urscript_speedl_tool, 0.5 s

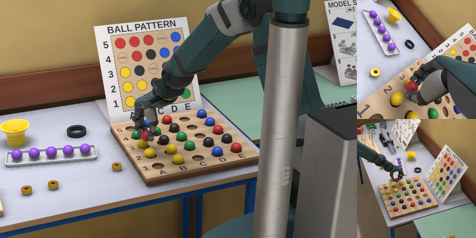R -76 728 1387, -1 100 1, -58 -2 81, 24, tips 15 28 125, 24 66 126, 7 66 126. Base. Camera 1570, 0 44 90, 100 -1 0

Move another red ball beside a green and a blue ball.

speedl(in_tool([-0.052, 0.216, 0.020, -0.01, -0.01, 0.08]), a=5)
rq_move(231)
set_thumb([0.000, 0.000, 0.000])
set_index([0.000, 0.000, 0.000])
set_middle([0.000, 0.000, 0.000])
set_base([0.000, 0.000, 0.000])
